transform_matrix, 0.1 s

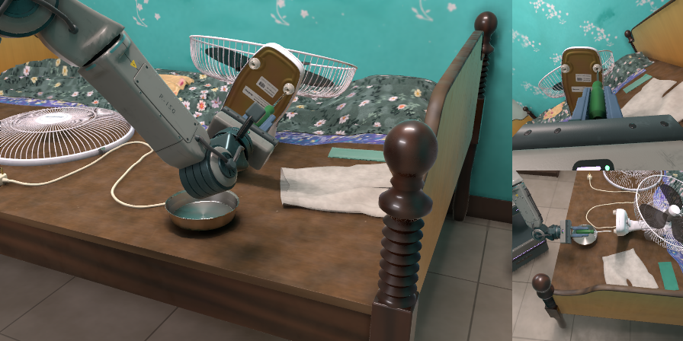R 716 256 707, 66 74 9, 68 -54 -50, 20. Camera 389 -649 1007, 30 87 -39, 94 -33 -2
matrix: 0.316 0.677 0.665 0.716 -0.394 -0.544 0.741 0.256 0.863 -0.496 0.095 0.707; gripper: 0.020

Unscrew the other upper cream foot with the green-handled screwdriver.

matrix: 0.617 0.439 0.653 0.716 -0.613 -0.252 0.749 0.257 0.493 -0.862 0.113 0.707; gripper: 0.000
